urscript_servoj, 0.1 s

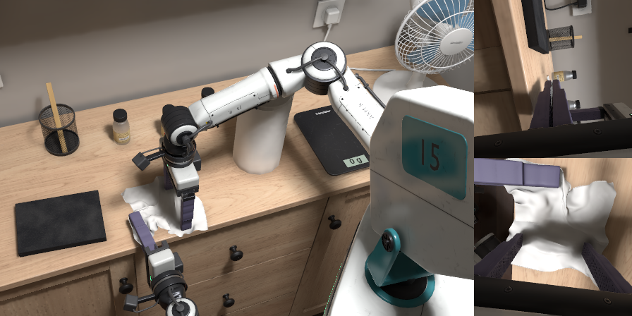R joints 107 33 -120 85 -73 71 1, 524 -205 853, 0 0 -100, 70 -71 0, 107. L joints 37 15 -68 88 -42 -22 -8, 583 -121 864, 76 -65 -5, 4 -3 100, 2. Torso joints 306. Camera 176 516 1962, 19 -62 -76, -92 -39 9
servoj([1.8745, 0.5785, -2.1019, 1.4849, -1.2700, 1.2431, 0.0131]) # right
rq_move(42) # right
servoj([0.6403, 0.2670, -1.1870, 1.5411, -0.7400, -0.3898, -0.1329]) # left
rq_move(251) # left
set_torso([0.306])

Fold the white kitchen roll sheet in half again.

servoj([1.8591, 0.5786, -2.1088, 1.4750, -1.2744, 1.2353, 0.0053]) # right
servoj([0.6424, 0.2628, -1.1867, 1.5332, -0.7391, -0.3871, -0.1320]) # left
rq_move(255) # left
